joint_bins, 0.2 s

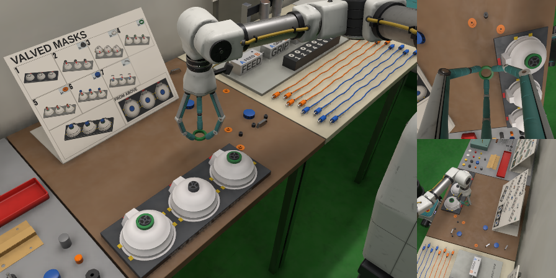R joints 73 38 -84 110 74 -90 -67, 550 -112 77, 1 0 -100, -74 67 -1, 31, tips 0 -22 199, 18 10 199, -20 12 199. Torso joints 383. Base. Camera 11 396 719, 53 -53 -67, -71 -71 0

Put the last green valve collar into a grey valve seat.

127 119 128 144 127 121 152 24 128 128 128 128 128 128 128 128 128 128 128 128 128
